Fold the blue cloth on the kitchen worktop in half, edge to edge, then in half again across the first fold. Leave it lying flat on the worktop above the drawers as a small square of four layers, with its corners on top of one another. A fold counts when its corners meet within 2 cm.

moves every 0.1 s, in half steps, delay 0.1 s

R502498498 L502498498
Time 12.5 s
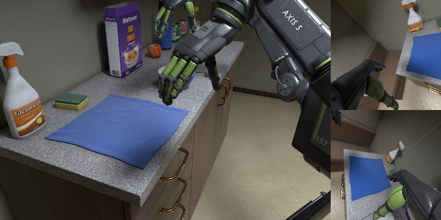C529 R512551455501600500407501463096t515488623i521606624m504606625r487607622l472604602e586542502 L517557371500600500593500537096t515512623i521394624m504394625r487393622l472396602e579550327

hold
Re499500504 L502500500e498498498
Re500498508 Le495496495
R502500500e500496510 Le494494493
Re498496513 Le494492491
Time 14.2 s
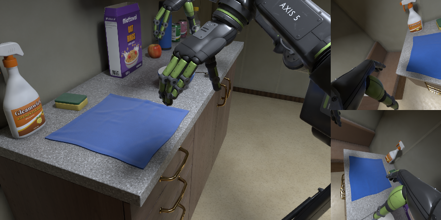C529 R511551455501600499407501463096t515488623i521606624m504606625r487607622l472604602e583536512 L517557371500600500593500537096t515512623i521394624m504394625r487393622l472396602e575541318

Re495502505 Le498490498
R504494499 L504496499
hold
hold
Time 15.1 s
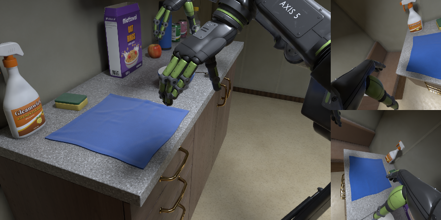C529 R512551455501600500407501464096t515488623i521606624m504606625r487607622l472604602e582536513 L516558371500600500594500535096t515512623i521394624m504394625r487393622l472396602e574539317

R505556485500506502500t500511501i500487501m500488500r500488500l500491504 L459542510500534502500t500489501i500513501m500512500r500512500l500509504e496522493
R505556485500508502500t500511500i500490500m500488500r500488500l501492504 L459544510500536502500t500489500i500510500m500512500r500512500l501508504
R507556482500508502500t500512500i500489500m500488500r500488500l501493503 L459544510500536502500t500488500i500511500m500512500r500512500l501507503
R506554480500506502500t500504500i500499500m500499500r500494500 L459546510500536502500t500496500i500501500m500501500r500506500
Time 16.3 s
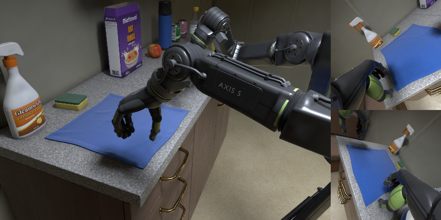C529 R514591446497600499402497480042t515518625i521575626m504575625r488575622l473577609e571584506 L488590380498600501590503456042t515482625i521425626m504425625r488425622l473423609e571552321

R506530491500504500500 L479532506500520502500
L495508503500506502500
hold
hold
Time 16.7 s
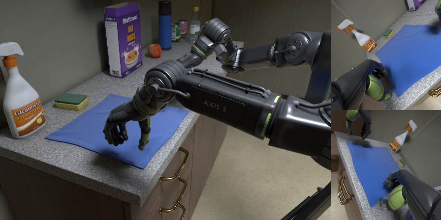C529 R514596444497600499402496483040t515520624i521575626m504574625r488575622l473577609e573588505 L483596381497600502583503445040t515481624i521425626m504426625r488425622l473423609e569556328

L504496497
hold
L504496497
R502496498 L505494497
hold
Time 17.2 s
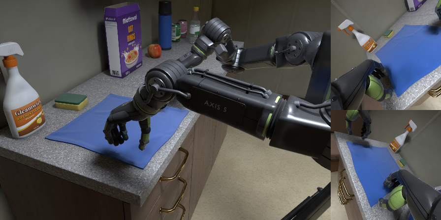C529 R514596444497600500402497483040t515520624i521575626m504574625r488575622l473577609e572588505 L483596381497600502584503445040t515481624i521425626m504426625r488425622l473423609e570556327

hold
hold
R501528496 L505530505
R499558494 L508560509
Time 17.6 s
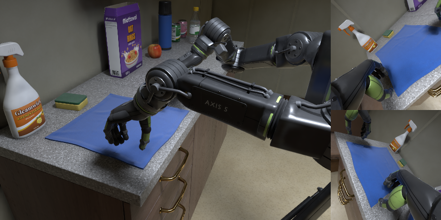C529 R514597444496600500402496483040t515520624i521575626m504574625r488575622l473577609e572588505 L483596381497600502584504445040t515481624i521425626m504426625r488425622l473423609e570556327

R499556494500502500500 L506558507
R500536498 L504536501
R502516500 L504516499
R504502499
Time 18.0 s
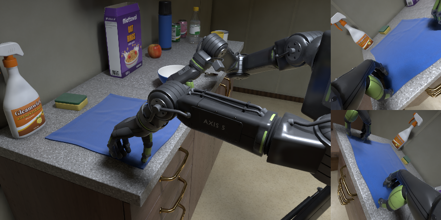C529 R514608443497600500401497484040t515520624i521575626m504574625r488575622l473577609e577595504 L484608382497600502584503445040t515481624i521425626m504426625r488425622l473423609e570562327

hold
hold
L502498500
R502500498 L502500500
R502502498 L504504499
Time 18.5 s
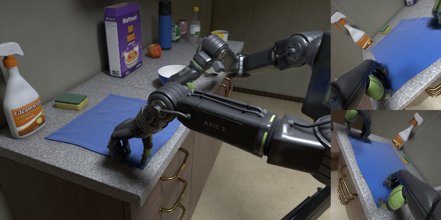C529 R514608443497600500401497484040t515520624i521575626m504574625r488575622l473577609e578595504 L484608382497600502584503445040t515481624i521425626m504426625r488425622l473423609e570563327

R502504500 L504504499
R502504500 L504504499
R502504500 L502504500
R504504497 L502506500
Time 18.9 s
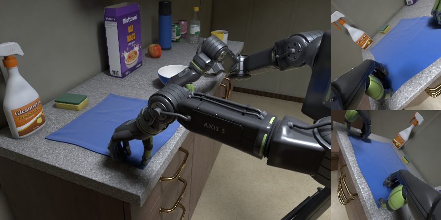C529 R514609443496600500401496484040t515520624i521575626m504574625r488575622l473577609e578596504 L484609382497600502584504445040t515481624i521425626m504426625r488425622l473423609e570563327

R504504497
R502506498 L504506497
R500506500
R500504500
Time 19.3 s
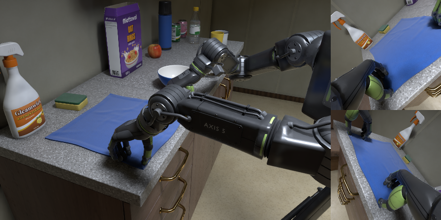C529 R514611443497600500401497484040t515519624i521575626m504574625r488575622l473577609e579597503 L484609382497600502584504445040t515481624i521425626m504426625r488425622l473423609e570563327

hold
R502502498 Li500501500
L502506500i500501499
hold
Ri500499500r500496500l500496500 Lr500504500l500504500
Rt500508499i500495499m500498499r500494500l500493500 Lt501492499i500504500m500502500r500507500l500507500
R502502498t501515497i500491498m500496499 Lt501484497i500508499m500504499r500506500
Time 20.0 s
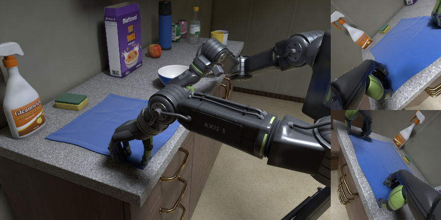C529 R514611443497600500401497484040t515519624i521575626m504574625r488574622l473577609e579597503 L484609382497600502584503445040t515480624i521426625m504426625r488426622l473423609e570563328

R502504498t502521496i500489498m500494499r500497500 Lt502478494i500511498m500506498
Rt501514497r500497500l500497500 Lt502484496i500509499m500506499r500502500l500502500
R502500498t500504499i500497500m500496500r500496500l500497500 Lt501496500i500505500r500503500l500503500
R504500497t499497501m500497500r500495500l500495500 Lt499504503i500501501r500504500l500504500
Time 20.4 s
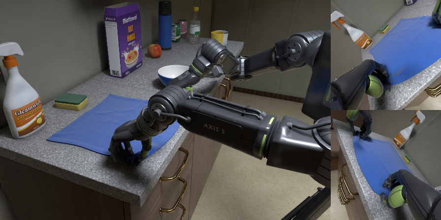C529 R514612443497600500401497484017t516535622i521565624m504570624r488569622l473571609e579597503 L484610383497600502583503445017t516464621i521434624m504430624r488431622l473429609e570564328

R504502497t499494502r500496500l500496500 L503504495t499507503m500501501r500505500l500505500
Rt499494502i500501501r500497500l500497500 L504506497m500501501r500504500l500504500
Rt499494502m500499501r500498500l500498500 L504506497498500500500t499505502r500503500l500503500
R502504500t500494502 Lt499505501r500502500l500502500
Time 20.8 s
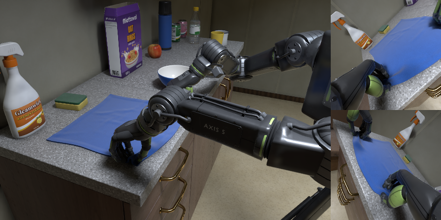C529 R513612443496600500401496484015t516535622i521564624m504567624r488563622l473565609e579597503 L484610383497600503583504445015t516465622i521436624m504433624r488437622l473435609e570564327

Rr500498500l500499500
Rl500499500 L503508495m500501500r500501500l500501500
R504506497t499494502i500502501r500501500l500501500 Lt500505502i500498501m500500501r500499500l500499500
Rt499492502i500504501m500502500r500506500l500505500 Lt500507502i500496501m500498501r500494500l500494500
R504504497t499491502i500505501m500503500r500508500l500508500 Lt500509502i500495501m500497501r500492500l500492500
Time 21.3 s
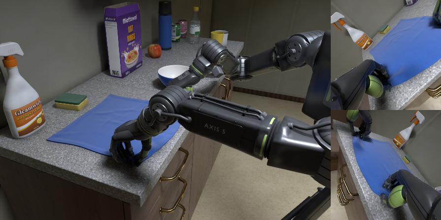C529 R513612443496600499401496484016t515534623i521564625m504567625r488562622l472564609e579597503 L484610383496600502583504445017t515467623i521436625m504434625r488438622l472436609e570564327

Rt500490502i500505500r500507500 L504508497m500497500r500493500l500493500
Rt500489502i500504500 Lt499510501i500496500m500497500
Rt500489502i500503500 L504508497t499510501i500496500m500497500
Rt500488501 Lt499510501
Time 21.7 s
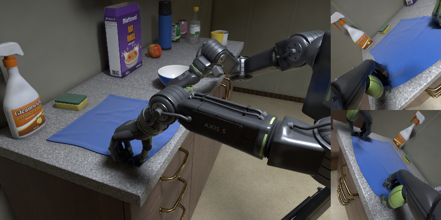C529 R513611443496600500401496484024t515530623i521569625m504569625r488570622l472571609e579597503 L484609383496600502583504445024t515471623i521432625m504432625r488430622l472429609e570564328

Rt500494501r500496500l500497500 Lt500505501i500498500r500503500l500503500
R504504497t500503500i500497500m500499500r500494500l500495500 L504506497t501495500i500503500m500501500r500505500l500505500
Rt501512498i500493499m500497499r500495500 Lt501486497i500508498m500504499
R502504498t502519495i500490498m500495499 Lt502480495i500511498m500506499
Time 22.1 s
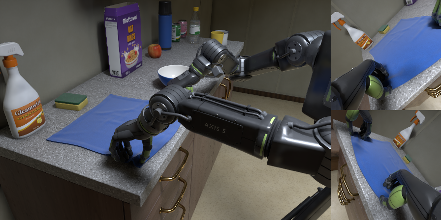C529 R513611443496600500401496484025t515529623i521568625m504569625r488566622l472568609e579597503 L484609383496600502583504445026t515472624i521431625m504431625r488434622l472432609e570564327

Rt502518494i500491497m500495498 L502506498t502483495i500509498r500502500
Rt501512496i500493498m500495499r500498500l500498500 Lt501490497i500506499m500504500r500502500l500502500
R504502497l500497500 L504504497i499506499m500503500r500503500l500503500
R504502497t500503499i500496499r500498500 Lt500496499i499505499r500503500l500504500
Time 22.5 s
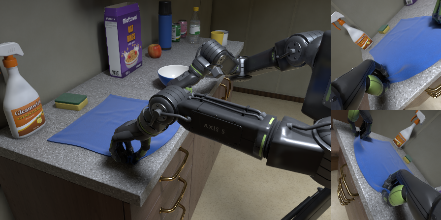C529 R513612443496600500401496484004t517544620i521561623m504564624r488563622l472566609e579597503 L484610383496600502583504445004t516457620i521439624m504436624r488437622l472434609e570564327

Rt500502500r500498500l500498500 L504506497t500498500i500504500r500503500
R502504498t500500501i500498500m500499500r500498500 Lt500501501i500502500r500503500l500503500
Rt499497502i500499501m500499501l500499500 L503508495t500504502i500501501m500500501
Rt499495502i500500501m500500501r500499500l500499500 Lt499505502
Rt500497501i500499500m500499501r500499500l500498500 L503506495t499503501i500501500m500501501r500501500l500501500
Rt500502500i500497500m500498500r500498500 L503508495t500501500r500502500l500502500
